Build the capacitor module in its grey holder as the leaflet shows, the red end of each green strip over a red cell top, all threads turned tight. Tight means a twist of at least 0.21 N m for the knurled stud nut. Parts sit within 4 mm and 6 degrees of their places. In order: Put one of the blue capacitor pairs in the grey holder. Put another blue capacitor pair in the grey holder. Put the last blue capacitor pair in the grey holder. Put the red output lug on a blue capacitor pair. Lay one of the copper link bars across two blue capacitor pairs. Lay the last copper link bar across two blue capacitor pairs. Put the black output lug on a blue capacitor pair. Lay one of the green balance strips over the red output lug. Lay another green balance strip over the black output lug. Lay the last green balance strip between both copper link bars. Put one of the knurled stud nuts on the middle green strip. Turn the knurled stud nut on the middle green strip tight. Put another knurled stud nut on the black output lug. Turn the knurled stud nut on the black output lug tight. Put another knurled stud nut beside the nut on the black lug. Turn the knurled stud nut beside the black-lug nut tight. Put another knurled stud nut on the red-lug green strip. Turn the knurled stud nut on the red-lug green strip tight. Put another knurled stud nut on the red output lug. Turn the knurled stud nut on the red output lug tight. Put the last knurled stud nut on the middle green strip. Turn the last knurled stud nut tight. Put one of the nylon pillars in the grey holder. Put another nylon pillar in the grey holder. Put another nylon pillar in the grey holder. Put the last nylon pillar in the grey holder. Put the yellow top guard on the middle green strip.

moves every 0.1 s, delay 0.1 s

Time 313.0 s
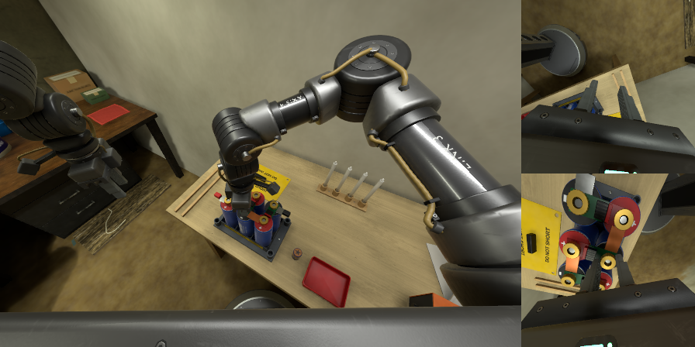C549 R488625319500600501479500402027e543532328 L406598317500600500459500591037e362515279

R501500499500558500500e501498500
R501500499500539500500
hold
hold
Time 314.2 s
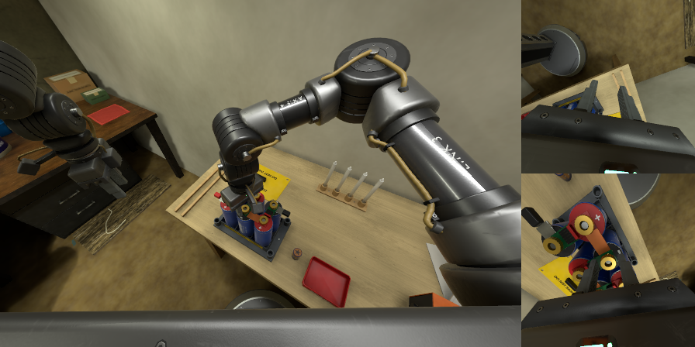C549 R488625319500600500439500421035e543531328 L406598317500600500459500591037e361515279

R500499500500438500500
R500499500500436500500e496487495
R501500500500436500500
R500500500500436500500
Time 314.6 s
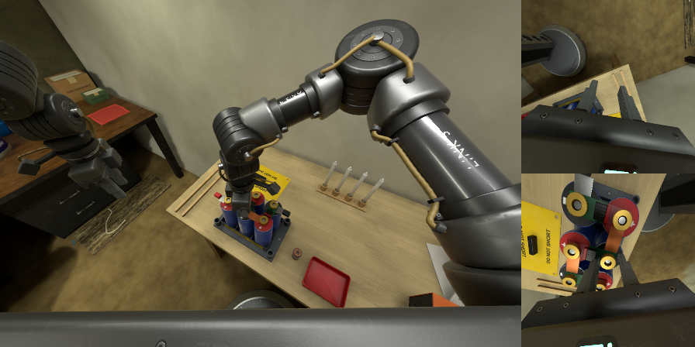C549 R488624319500600500521500402035e541525326 L406598317500600500459500591037e361515279

R500500500500436500500e494487494
R500499500501435500500
R500499499501436500500
R500500499500437500500e494487493
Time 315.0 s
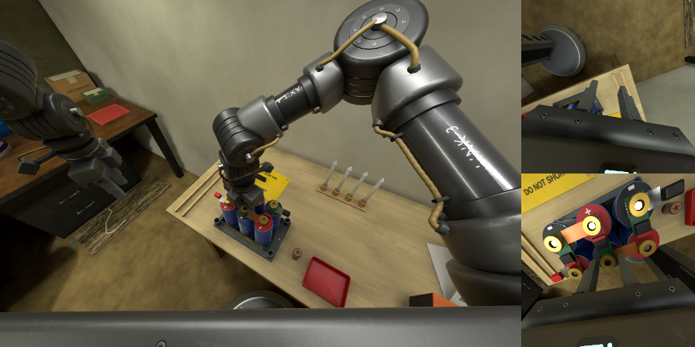C549 R488624319500600501589501455035e539520324 L406597317500600500459500591037e361515279

R501500500500436500500
R500500500500435500500
R500500500500435500500
R500500500500436500500e497497498
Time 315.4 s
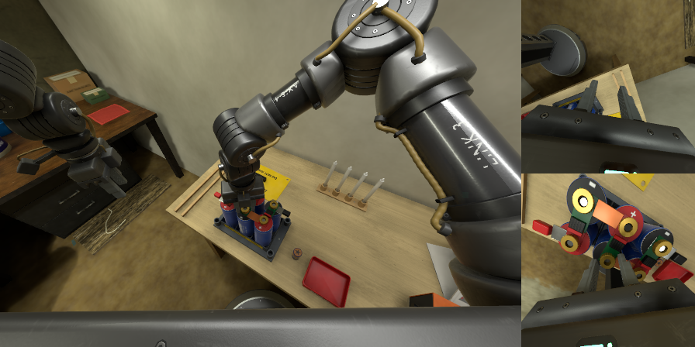C549 R488624319500600500591500541035e537516321 L406597317500600500459500591037e361514279

R500499500500436500500e500500500
R500500500500436500500e502502502
R500500500500437500500
R500500500500436500500e501501501
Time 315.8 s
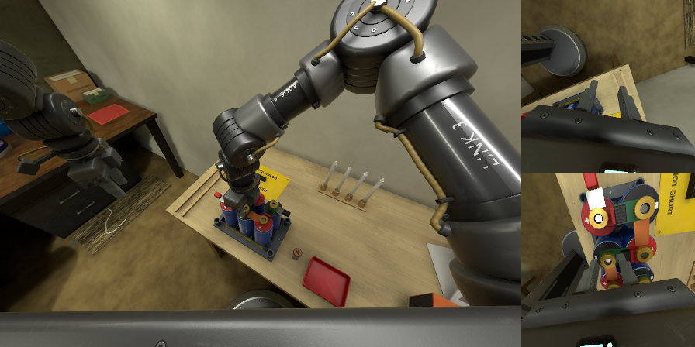C549 R488624319500600500527500596035e536516321 L406597317500600500459500591037e361515279

R500500500500435500500
R501500500500436500500e503502502
R501499500500436500500
R500500499500436500500e501501501
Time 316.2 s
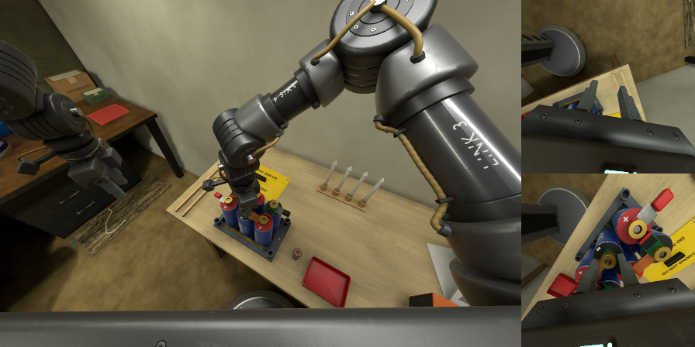C549 R488624319500600500442500582035e537516321 L406598317500600500459500591037e361515279

R500500500500435500500e500501500
R500500500500436500500
R500500500500437500500
R500500500500449500500
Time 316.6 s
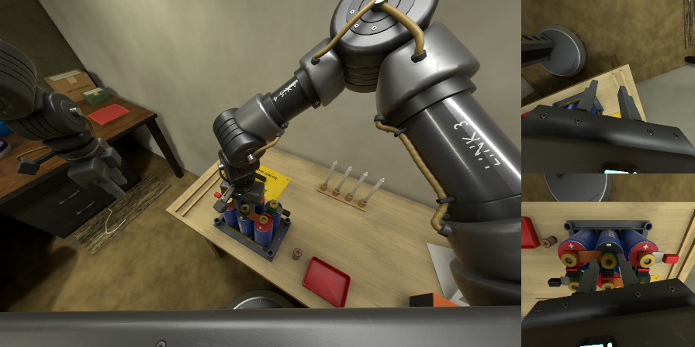C549 R488624319500600500400500506035e536514320 L406597317500600500459500591037e361514279

R500500499500473500500
hold
R501500500
hold
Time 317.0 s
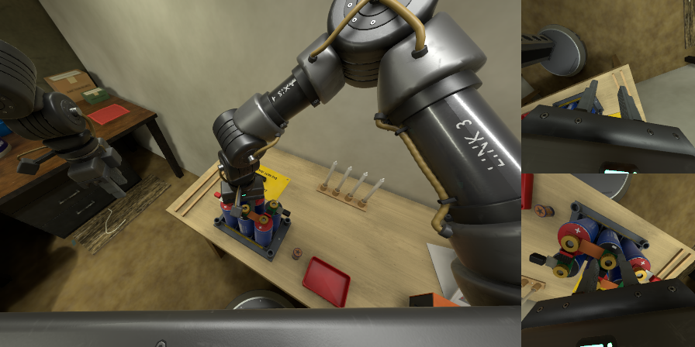C549 R488624319500600500402500482035e535513319 L406597317500600500459500591037e361514279

hold
R500500500500500500500
R500499500500500500465
hold
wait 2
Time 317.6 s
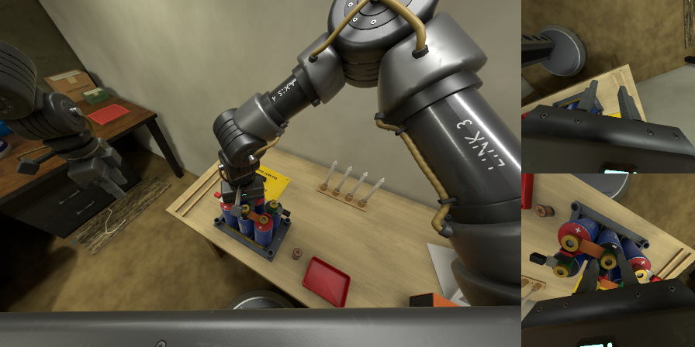C549 R487624319500600500402500482028e535513319 L406597317500600500459500591037e361514279

hold
hold
R501500500500513500500
R501500500500536500500
R501501500500555500500
